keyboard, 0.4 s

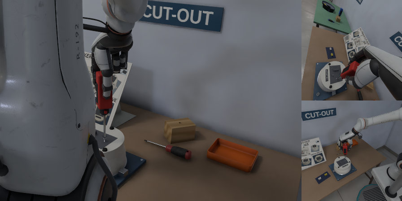R -122 301 772, 0 100 0, -35 0 94, 36, tips 21 37 176, 34 94 178, 8 94 177, -14 61 80, -31 59 72. Base. Camera 590, 2 39 92, 100 -5 0

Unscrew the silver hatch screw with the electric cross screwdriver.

> d2 r19 w2 x15
